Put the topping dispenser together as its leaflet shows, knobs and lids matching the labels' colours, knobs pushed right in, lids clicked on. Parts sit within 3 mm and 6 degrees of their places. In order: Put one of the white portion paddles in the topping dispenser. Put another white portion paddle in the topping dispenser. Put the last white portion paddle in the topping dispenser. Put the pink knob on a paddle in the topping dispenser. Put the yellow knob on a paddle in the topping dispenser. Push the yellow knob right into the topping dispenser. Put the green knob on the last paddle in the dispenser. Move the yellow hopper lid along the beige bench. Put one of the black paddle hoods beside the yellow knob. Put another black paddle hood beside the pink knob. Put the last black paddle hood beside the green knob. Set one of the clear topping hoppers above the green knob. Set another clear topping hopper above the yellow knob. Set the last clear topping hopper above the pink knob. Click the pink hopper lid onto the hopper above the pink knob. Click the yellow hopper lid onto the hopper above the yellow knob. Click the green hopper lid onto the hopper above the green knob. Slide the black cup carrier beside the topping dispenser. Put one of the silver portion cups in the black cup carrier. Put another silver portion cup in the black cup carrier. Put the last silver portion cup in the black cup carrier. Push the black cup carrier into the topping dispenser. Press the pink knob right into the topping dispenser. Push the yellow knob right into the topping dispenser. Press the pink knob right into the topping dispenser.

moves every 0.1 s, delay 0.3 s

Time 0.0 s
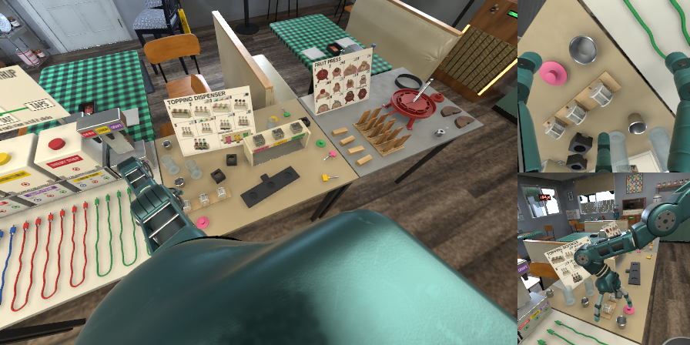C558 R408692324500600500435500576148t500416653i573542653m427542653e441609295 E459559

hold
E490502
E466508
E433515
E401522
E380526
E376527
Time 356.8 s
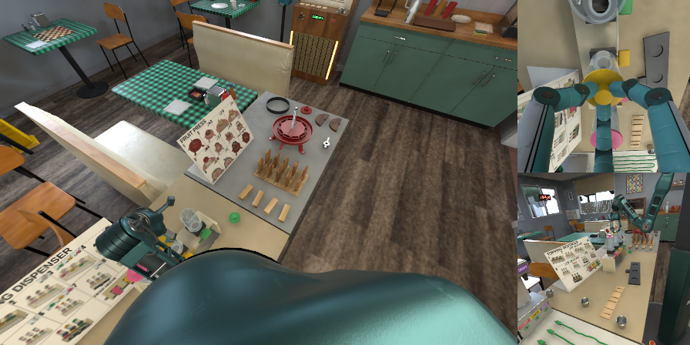C554 R424657299500600501542501409016t500484651i514508651m486508651e473644259 E475555

Ri487488492m512491494
Rt500512494i487488491m512491493
Ri487488491m512491493
Rt500511495i487488492m512491494
Ri487488492m512491494
R501505501i487488492m512491494
R500504500i487488492m512491494
R500503500i487488492m512491494
R500502501i487488492m512491494
R500501501t500512494i487488491m512491493
R500499500i487487491m512491493
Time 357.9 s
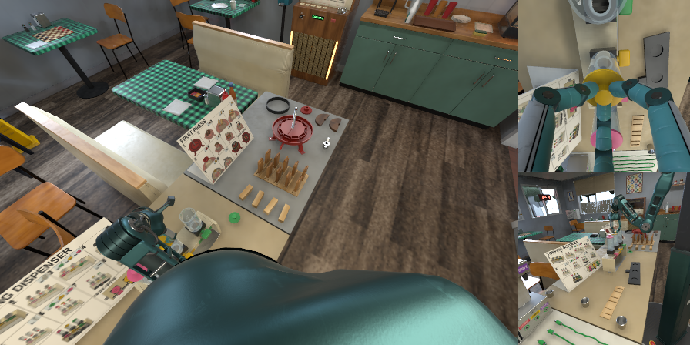C554 R424657299500600501542501409016t500484651i514508651m486508651e473644259 E475555

R501498500i487487491m512491493
R500496501i487487491m512491493
R500496501i487487491m512491493
R500497500i487487491m512491493
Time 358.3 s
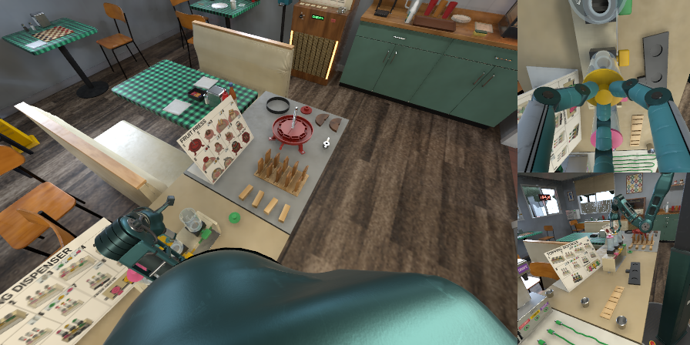C554 R424657299501600500542500409016t500484651i514508651m486508652e473644259 E475555

Ri487487492m512491493
Ri487487492m512491493
Ri487487491m512491493
Ri487487491m512491493
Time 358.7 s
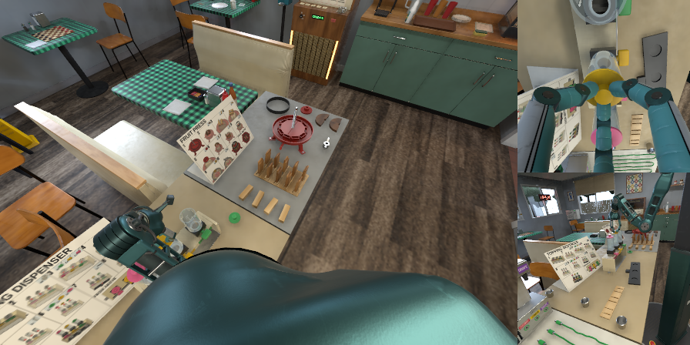C554 R424656299501600500542500409016t500484651i514508651m486508652e472644259 E475555

Ri487487491m512491493
Ri487487491m512491493
Ri487487491m512491493
R501501500i487487491m512491493
R501501499i487487491m512491493
R501501499i487487491m512491493
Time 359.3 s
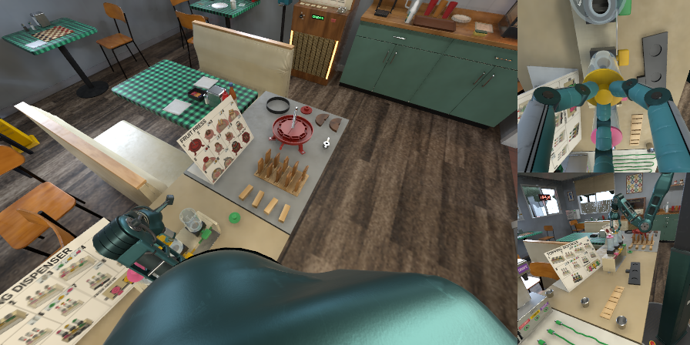C554 R424656299501600500542500409016t500484651i514508652m486508652e472644259 E475555

R500501500i487487491m512491493
R500502500i487487491m512491493
R500502500i487487491m512491493
R500502500i487487491m512491493
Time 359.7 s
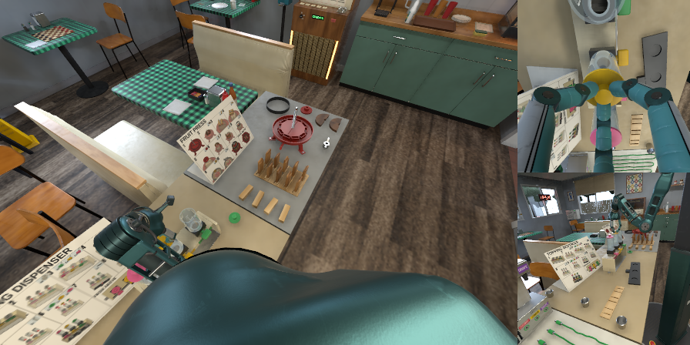C554 R424656299501600500542500409016t500484651i514508652m486508652e472644259 E475555

Ri487487491m512491493
R500501500i487487491m512491493
Ri487487491m512491493
Ri487487491m512491493
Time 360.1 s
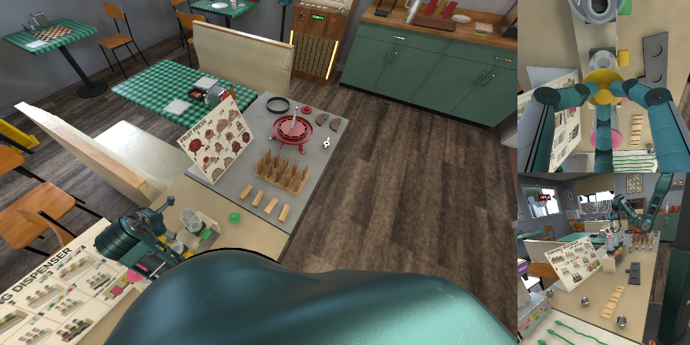C554 R424657299501600500542500409016t500484651i514508652m486508652e473644258 E475555

Ri487487491m512491493
Ri487487491m512491493
Rt500509496i490490494m509493495
Rt500503499i497497499m503498499
Rt500499500i501500500m499500500
Rt500499500i501501500m499501500
Rt500498500i501501500m498501500
Rt500498500i502501500m498501500
Rt500494500i505503500m494503500
Rt500492500i507504500m493504500
Ri508504500m492505500
Rt500495501i506504501m493504501
Rt500497501i502501501
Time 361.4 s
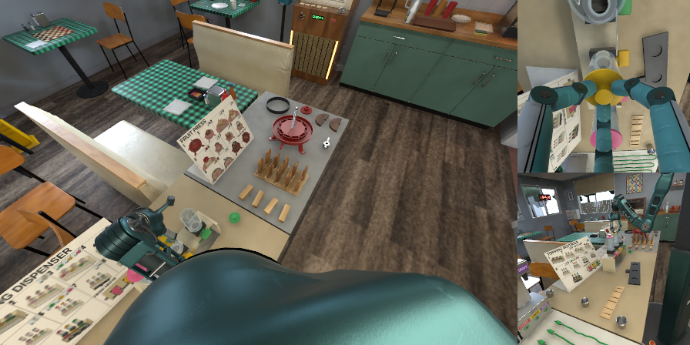C554 R424657299501600500542500409023t500480652i517510652m483510652e473644258 E475555

Rt500501500i498499500m500500501
Rt500506498i492495497m508496498
Rt500512496i486492494m514492495
Rt500512495i485491493m516491493
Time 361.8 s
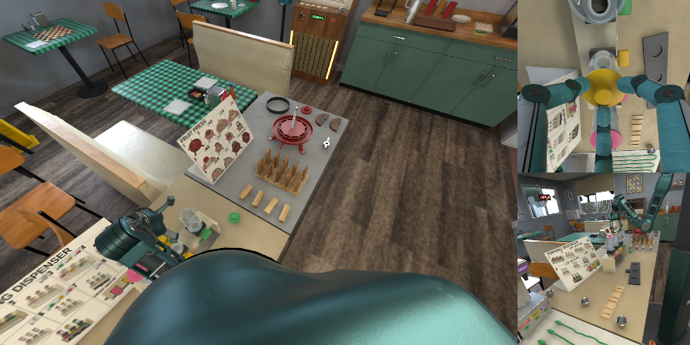C554 R424657299501600500542500409038t500473652i523513652m476514652e473644258 E475555

R500500500t500496502i505503503m496502502
R500496500t500492503i510506504m491505504
R501492499t500491503i511507504m490506504
R500490500t500496501i506503502m495503502
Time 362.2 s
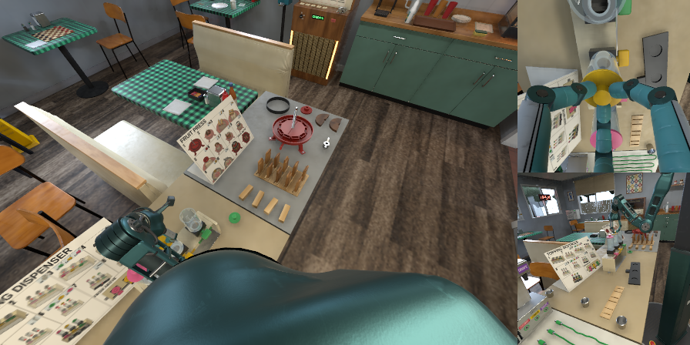C554 R424657299501600500542500409019t500481650i514508649m485509649e473644258 E475555

R500488501t500499500i501501500m499501500
R505488503500501500500t500501500i499499500
R513489506500503500500
R525492513499506501500
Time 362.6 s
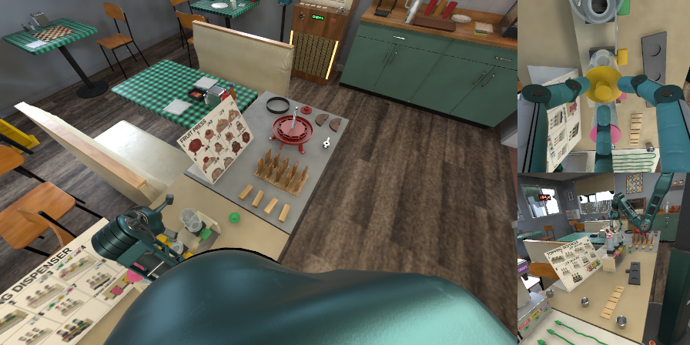C554 R424654299501600501542500409038t500473653i524514653m476514653e471643259 E475555

R535495519499508501500t500499500i501500500
R539501523500509500500
R536508524500510500500
R533513526500511499500
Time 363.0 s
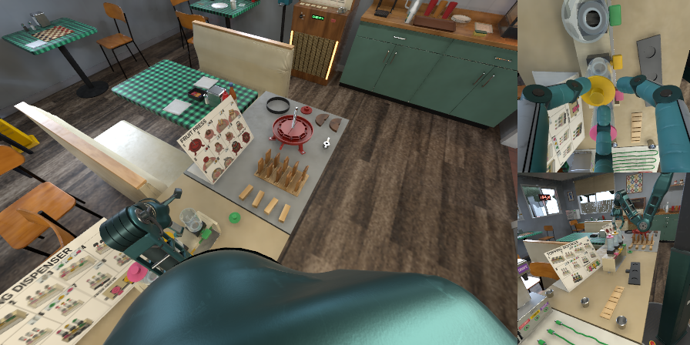C554 R432650303500600500537500407036t500474653i523513653m477513652e471643262 E475555

R531515526500512499500m499501500
R531516526501512499500
R531517526501512500500
R532519526501512500500
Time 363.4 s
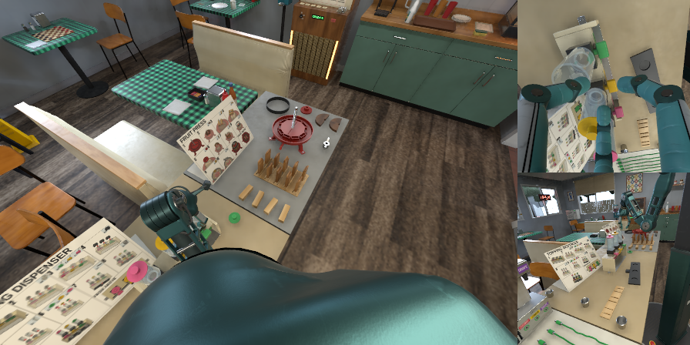C554 R447653314500600499522499402038t500473653i524514653m477513652e479644263 E475555

R531521526500512500500t500499500i501500500
R526524525500511499500
R520528524501510499500
R512533522501509499500
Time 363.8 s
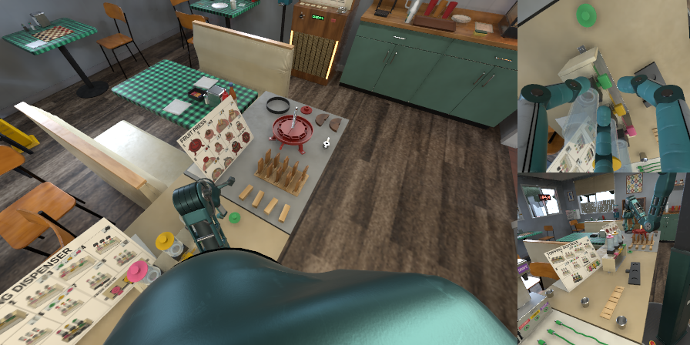C554 R461661325499600499504500400039t500473653i524514653m476514652e485645263 E475555

R505537520501508500500
R502540519501508500500
R502543518501508500500
R503542518501507500500
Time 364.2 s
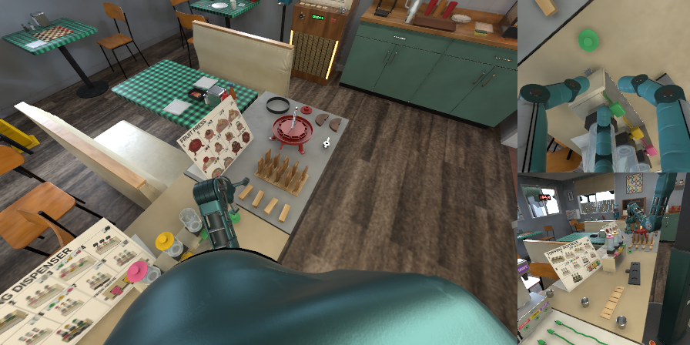C554 R468674335500600499489499401040t500472653i524514653m476514652e488646263 E475555

R503540517501507500500
R502534513501505499500
R501528507501503499500
R500523503
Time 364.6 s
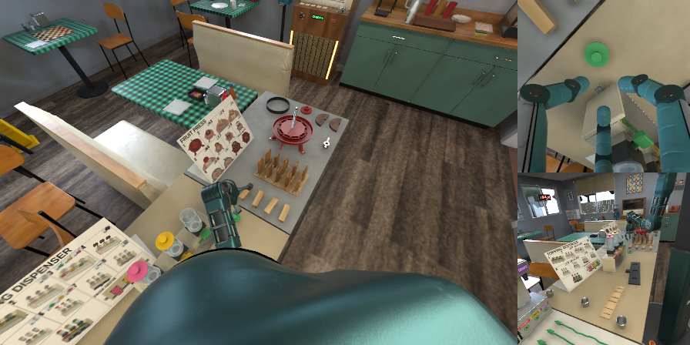C554 R470692343499600499478499403040t500472653i524514653m476514652e488645265 E475555

R500522501501501500500
R500521502
R500521503
R500518502
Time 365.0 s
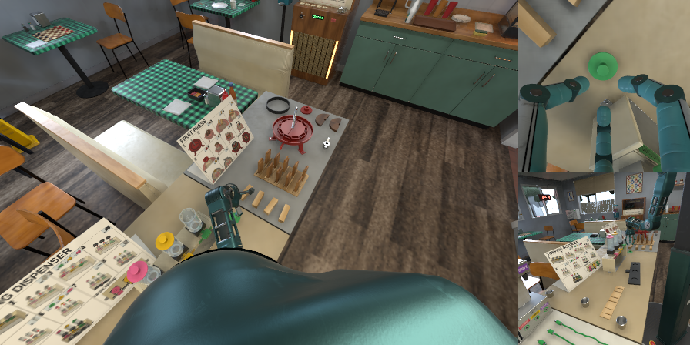C554 R470705346500600499473499404040t500472653i524514653m476514652e487645267 E475555

R499514500
R499508500
hold
hold
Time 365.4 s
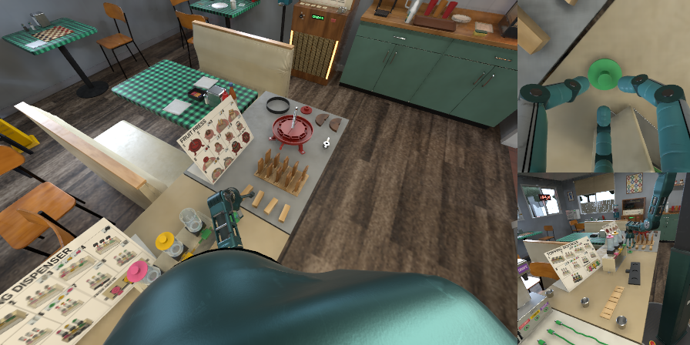C554 R470713346500600499473499404040t500472653i524514653m476514652e487644268 E475555

hold
R501504499
R501508499t500501500
R500512499500501500500
R500514499i499499500m501499500
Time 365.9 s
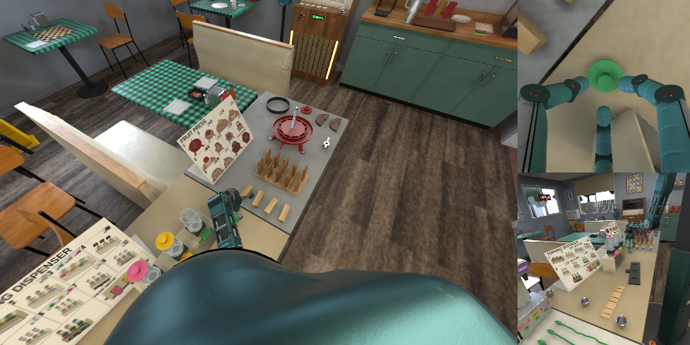C554 R470714346500600500473500404040t500472653i524514653m476514652e487644268 E475555

R500514498
R500512498
R500509499t500501500
R499506500
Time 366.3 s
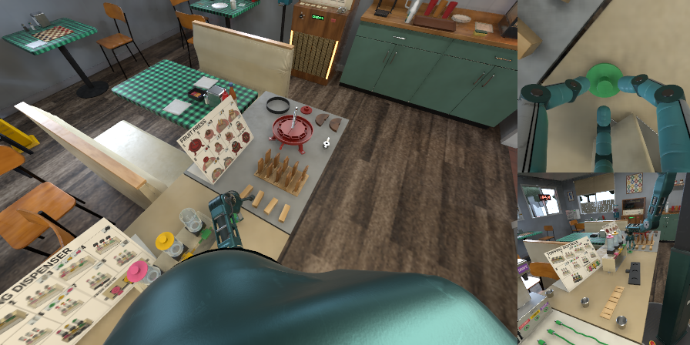C554 R470719346500600500472500404039t500472653i524514653m476514652e486644269 E475555

R499503500
hold
hold
Rt500503500i497498500m502499500
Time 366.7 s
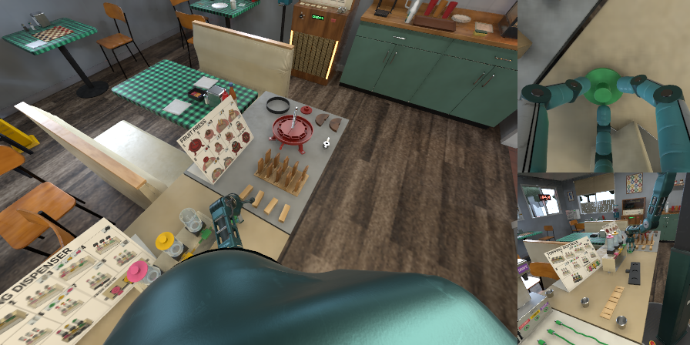C554 R470723346500600500472500404037t500473652i523514653m477513652e486644270 E475555

Rt500508500i492496500m507496500
Rt500512500i489494500m510494500
Rt500502499i497498499m503498499
Rt500506497i491495496m509495496
Rt500503499i496498498m504498498
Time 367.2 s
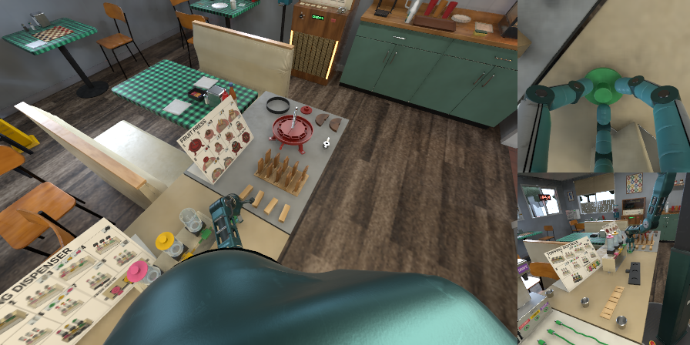C554 R470723345500600500472500404028t500478653i519511653m480511653e486644270 E475555

Rt500509498i490494496m510494496
Rt500512496i485491493m515491493
Rt500513494i483490490m517490491
hold
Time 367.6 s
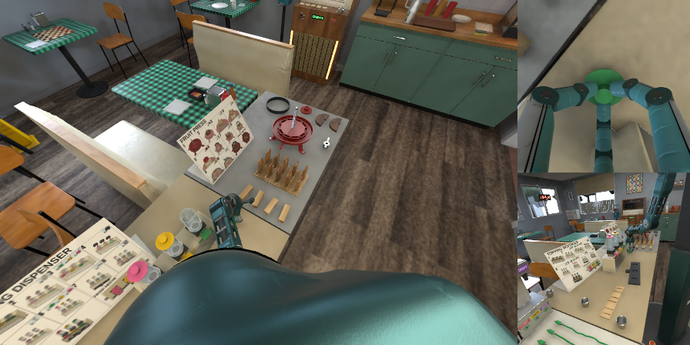C554 R470723345500600500472500404019t500483652i515509652m484509652e486644270 E475555

hold
R500494500m516491491
R500487499
R501481499
R501477499500499500500
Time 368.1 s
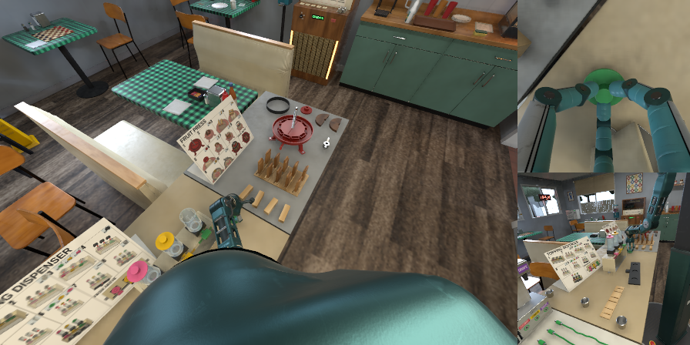C554 R470723345500600500472500404016t500484652i514508652m485508652e486644270 E475555

R499468500500498500500
R496461499500496500500
R496458498500496500500
R496457497499496500500
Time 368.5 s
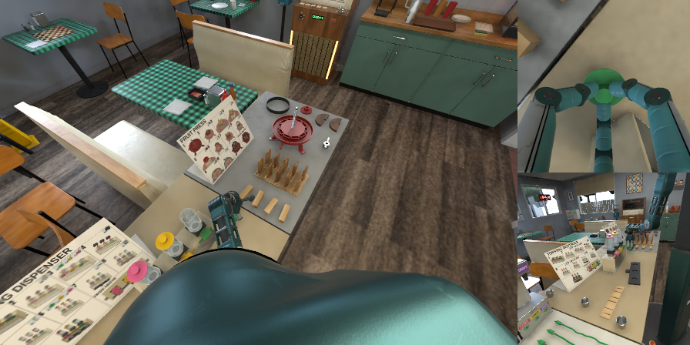C554 R470715345500600500473500404016t500484652i514508652m485508652e487645267 E475555

R494457497499495500500
R491456498499495500500
R489455497499495500500
R487455495500494500500
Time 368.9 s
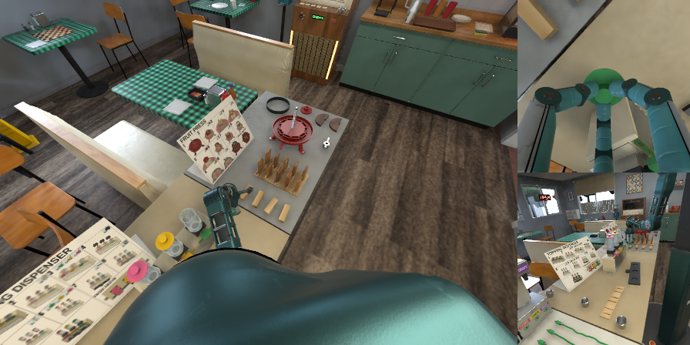C554 R469698344500600500478500402016t500484652i514508652m485508652e487645265 E475555

R487457494500494500500
R488457494499494500500
R488461492499494500500
R487465490500494500500
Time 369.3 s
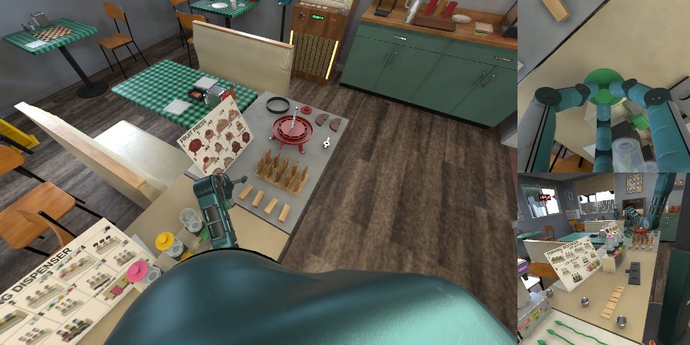C554 R464678343500600501486501401016t500484652i514508652m485508652e485644268 E475555

R482472488500495500500
R478478486500495500500i484492491m516492491
R477482485500495500500
R477484485501495500500
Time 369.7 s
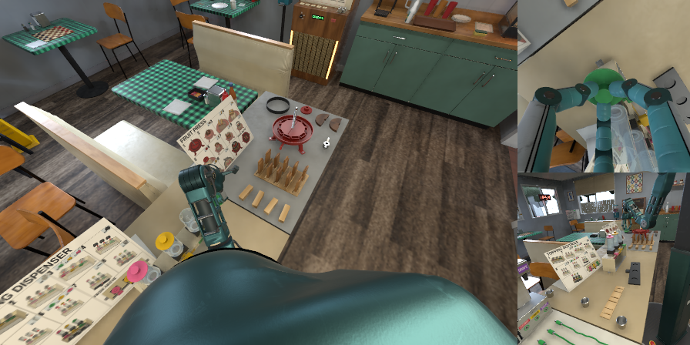C554 R458660338500600501496501400016t500484652i514508652m485508652e480642273 E475555

R480488485501496500500
R483492487500496500500
R486497489500496500500
R489502490500497500500
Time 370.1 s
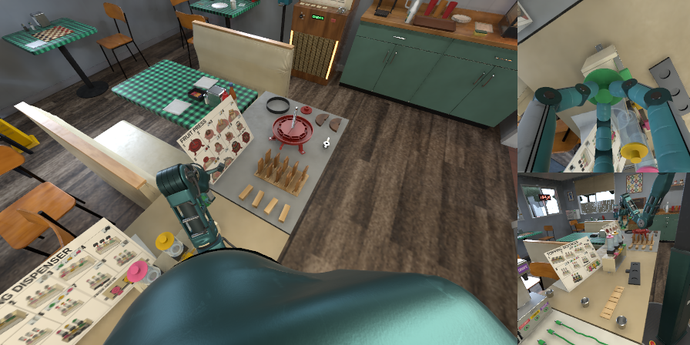C554 R449653333500600502503502400016t500484652i514508652m485508652e476641274 E475555

R491504490499498500500t500513493i484492491m516492491
R491503491499497500500i484492491m516492491
R491502491500497500500i484492491m516492491
R491502491500497500500t500513494i483492491m516492491
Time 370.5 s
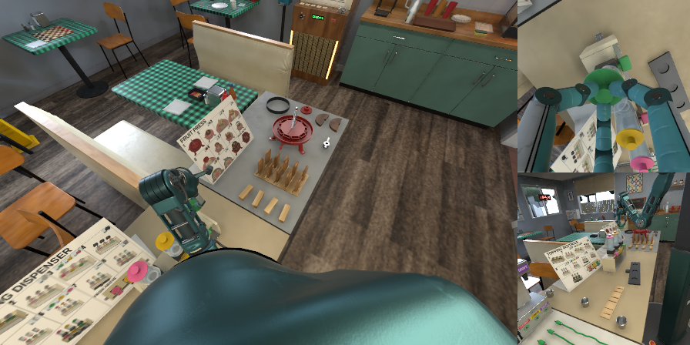C554 R443651328500600503508503400016t500484652i514508652m485508652e473641272 E475555

R492501492i483492491m516492491
R495501494500498500500i483492491m516492491
R497501497i484492491m516492491
R499500499i484492491m516492491
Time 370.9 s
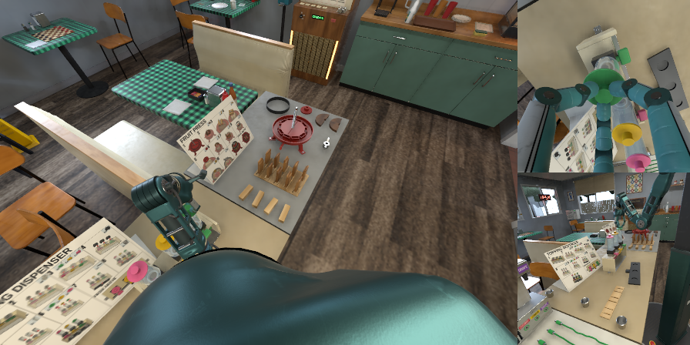C554 R439653323500600502513502401016t500484652i514508652m485508652e472641270 E475555

Ri483492491m516492491
Ri483492491m517492491
Ri483492491m517492491
Ri483493491m517492491
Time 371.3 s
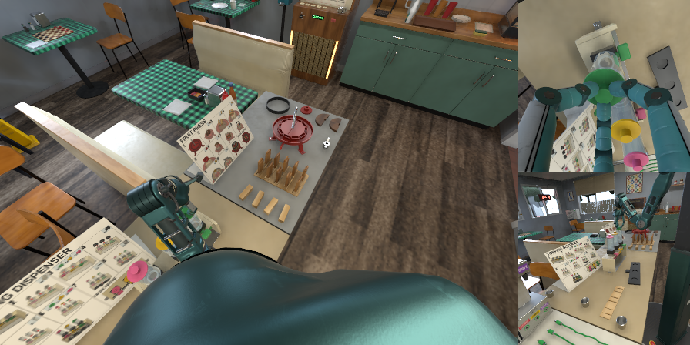C554 R438653322500600503514502401016t500484652i514508652m485508652e472641269 E475555

R500501500i483493491m517493491
R501502499i483493491m517493491
R501502498i483493491m517493491
Ri483493491m517493491
R500501499i483493491m517493491
Ri483493491m517493491
